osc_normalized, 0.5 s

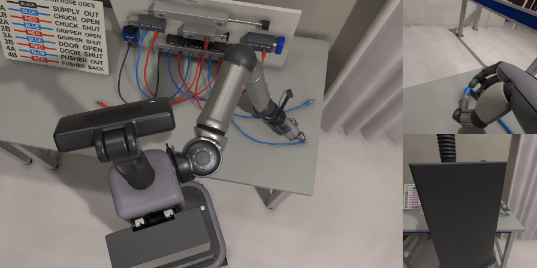R 155 -546 826, 10 -57 -82, -99 -17 0, 13, tips 14 21 90, 14 58 92, 6 37 62, -9 34 56. Base. Camera -205 -97 2281, 29 -7 -95, -29 -96 -2

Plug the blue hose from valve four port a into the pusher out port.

[-0.035, -0.011, 0.019, 0.022, 0.008, 0.509, 0.67, 0.000, 0.000, 0.000, 0.000, 0.000, 0.000, 0.000, 0.000, 0.000, 0.000, 0.000, 0.000, 0.000, 0.000, 0.000]
